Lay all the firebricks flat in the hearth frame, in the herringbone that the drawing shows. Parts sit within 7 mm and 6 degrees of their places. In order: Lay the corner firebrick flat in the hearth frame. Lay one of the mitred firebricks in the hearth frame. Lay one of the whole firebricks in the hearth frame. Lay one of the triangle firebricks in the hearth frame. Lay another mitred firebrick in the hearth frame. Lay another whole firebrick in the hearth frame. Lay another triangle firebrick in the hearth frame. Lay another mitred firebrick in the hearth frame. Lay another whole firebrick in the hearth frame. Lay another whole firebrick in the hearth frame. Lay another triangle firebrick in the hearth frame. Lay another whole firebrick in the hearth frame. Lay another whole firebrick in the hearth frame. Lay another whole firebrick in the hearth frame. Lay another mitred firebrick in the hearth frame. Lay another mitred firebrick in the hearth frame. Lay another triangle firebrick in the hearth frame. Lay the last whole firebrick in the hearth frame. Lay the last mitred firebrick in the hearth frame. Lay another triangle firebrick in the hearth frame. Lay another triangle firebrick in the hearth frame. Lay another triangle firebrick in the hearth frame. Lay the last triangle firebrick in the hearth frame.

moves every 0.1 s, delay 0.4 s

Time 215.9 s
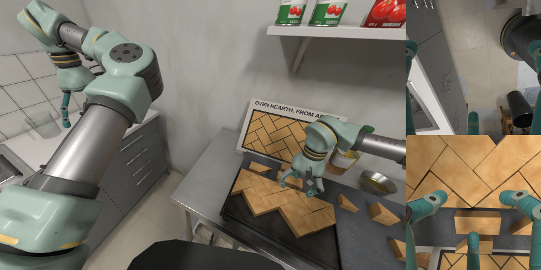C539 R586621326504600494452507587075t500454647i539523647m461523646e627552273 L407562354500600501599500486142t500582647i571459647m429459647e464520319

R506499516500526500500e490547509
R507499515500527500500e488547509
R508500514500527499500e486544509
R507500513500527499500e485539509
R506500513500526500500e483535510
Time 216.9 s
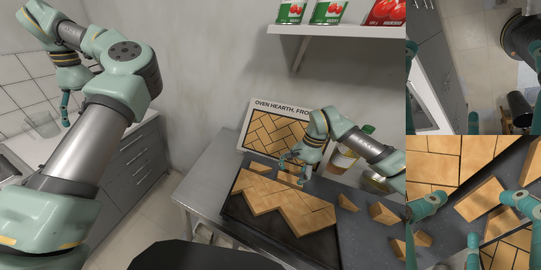C539 R591620338499600492517508598075t500454647i539523647m461523646e621573278 L407561354500600501599500486142t500582647i571459647m429459647e464520319

R503503506
R502503503
hold
hold
hold
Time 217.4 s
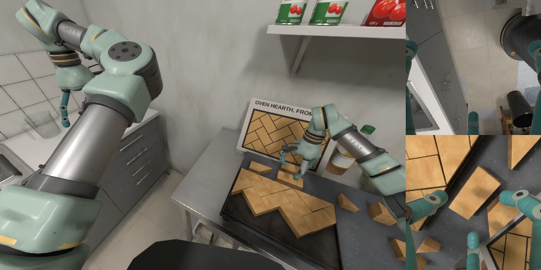C539 R593621343496600492539509592075t500454647i539523647m461523646e616580282 L406561354500600501599500486142t500582647i571459647m429459647e464520319

R500498499501489500500
R500498500501476501500e503486502
R500498500502459503500e506480502
R499498499502446504500
R499499499503435505500
R499498498503427506500e505477502
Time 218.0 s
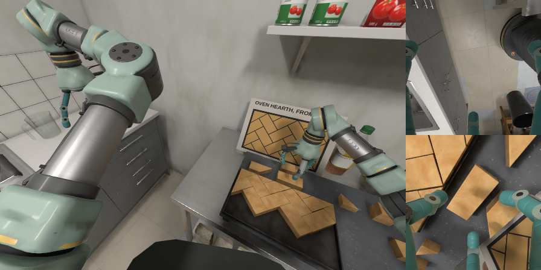C539 R594622343496600492537509593075t500454647i539523647m461523646e616580282 L407562354500600501599500486142t500582647i571459647m429459647e464520319

R499498499503423506500
R499498499503421506500
R499498499504420506500
R499499499504419506500
R499499498504419506500
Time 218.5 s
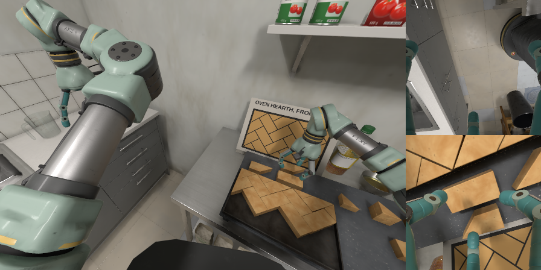C539 R593622344497600492464506593075t500454647i539523647m461523646e619571281 L407561354500600501599500486142t500582647i571459647m429459647e464520319

R499499498504419506500
R499498498503419506500
R499498498503419506500
R499498499503419506500
R499498499504419506500
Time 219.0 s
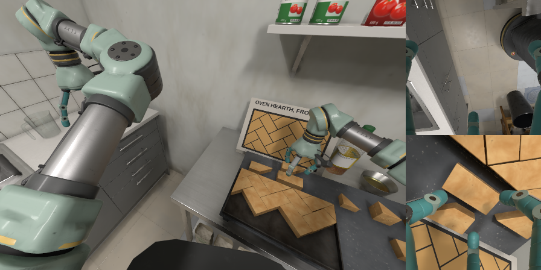C539 R592622344497600493402498518075t500454647i539523647m461523646e620565281 L407561354500600501599500486142t500582647i571459647m429459647e464520319

R499498499504419506500
R499498498504419506500
R499498498504419506500
R499499498503420506500
R499499499504420506500
